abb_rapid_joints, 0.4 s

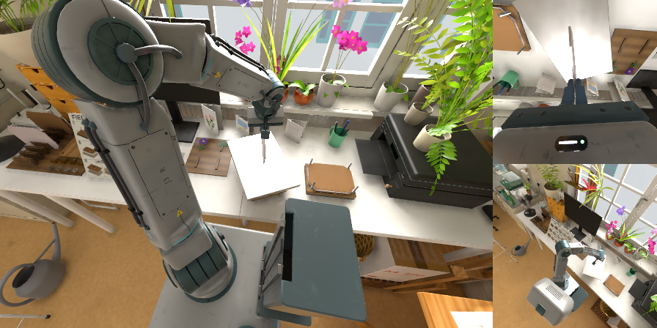R joints 44 18 -70 121 40 40 -60, -38 -446 295, 2 -34 -94, 98 18 -5, 2. Torso joints 506. Base. Head -80 53. Camera -63 76 774, 10 -60 -80, -99 -17 0
MoveAbsJ [44.0,17.5,-70.4,121.4,39.9,40.0,-60.2], vmax, fine, tool0;
g_MoveTo 2.5;
Set_torso [505.7];
Set_base [0.0,0.0,0.0];
Set_head [-80.2,52.7];

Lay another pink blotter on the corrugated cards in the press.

MoveAbsJ [68.6,25.2,-63.5,115.2,61.3,45.6,-58.1], vmax, fine, tool0;
g_MoveTo 0.0;
Set_torso [506.7];
Set_base [-0.2,0.0,0.0];
